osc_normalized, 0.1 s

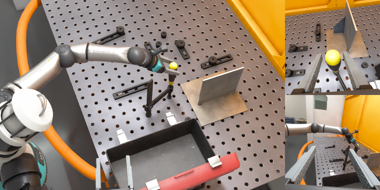R 301 -168 1314, 29 96 -7, 96 -29 1, 80. L 694 212 1119, 73 -2 -68, -3 -100 -1, 50. Camera 206 -633 2441, 20 49 -85, 93 -37 0

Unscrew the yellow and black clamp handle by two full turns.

[0.000, 0.000, 0.000, 0.000, 0.000, 0.000, -1.00, 0.001, -0.002, 0.001, 0.001, 0.000, -0.177, -0.26]
